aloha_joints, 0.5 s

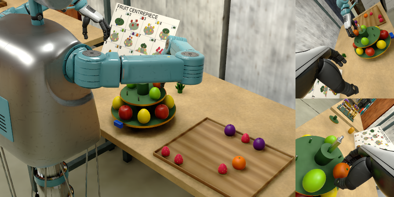R joints 85 37 -94 90 98 -46 -25, 499 -88 1025, 0 0 -100, 31 95 0, 40, tips 15 18 124, 21 74 125, 4 73 125. L joints 62 57 -42 108 90 -78 -16, 459 237 1142, 0 0 -100, -53 85 -1, 70, tips 15 -4 125, 21 -89 125, 4 -90 126. Torso joints 404. Base. Camera -697 -1177 1897, 62 60 -51, 69 -73 -2
[1.079, 0.999, -0.734, 1.886, 1.566, -1.363, -0.271, 0.73, 0.015, -0.004, 0.125, 0.021, -0.089, 0.125, 0.004, -0.090, 0.126, 1.490, 0.642, -1.641, 1.574, 1.718, -0.811, -0.432, 0.42, 0.015, 0.018, 0.124, 0.021, 0.074, 0.125, 0.004, 0.073, 0.125, 0.404, 0.000, 0.000, 0.000]

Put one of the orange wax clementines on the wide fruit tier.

[1.073, 0.998, -0.736, 1.885, 1.563, -1.358, -0.274, 0.73, 0.015, -0.004, 0.125, 0.021, -0.088, 0.125, 0.004, -0.089, 0.126, 1.459, 0.627, -1.671, 1.542, 1.717, -0.766, -0.463, 0.26, 0.017, 0.038, 0.120, 0.020, 0.060, 0.122, 0.004, 0.066, 0.123, 0.407, 0.000, 0.000, 0.000]
